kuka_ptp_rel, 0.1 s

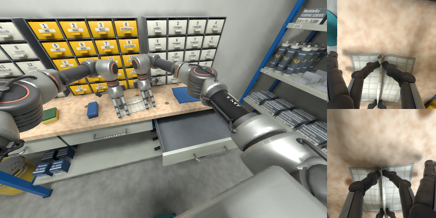R joints 93 11 -93 38 -87 91 20, 720 -119 879, 0 0 -100, -99 -12 0, 0, tips 0 -9 146, 23 97 134, 0 8 147, -23 97 134. L joints 100 1 -118 37 -62 82 38, 701 41 878, 0 0 -100, 99 12 0, 0, tips 0 10 145, 23 -98 133, 0 -8 147, -23 -98 133. Torso joints 571. Base. Camera 127 -29 1309, 70 -26 -66, -35 -94 0

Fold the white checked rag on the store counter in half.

R: SET_index({index_x 0.0, index_y -2.0, index_z 1.3})
R: SET_ring({ring_x 0.0, ring_y -2.0, ring_z 1.3})
L: SET_index({index_x 0.0, index_y 2.3, index_z 1.5})
L: SET_ring({ring_x 0.0, ring_y 2.3, ring_z 1.5})
